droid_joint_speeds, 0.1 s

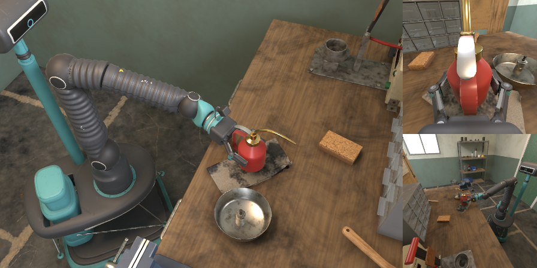R joints 34 -8 115 -99 27 -74, 466 -405 898, 46 -86 -21, -88 -47 0, 76. Torso joints 148. Camera 135 -962 1804, 19 59 -78, 93 -37 -5

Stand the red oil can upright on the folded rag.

[-0.01, 0.00, 0.09, -0.15, 0.03, 0.18, 0.31, -0.001]
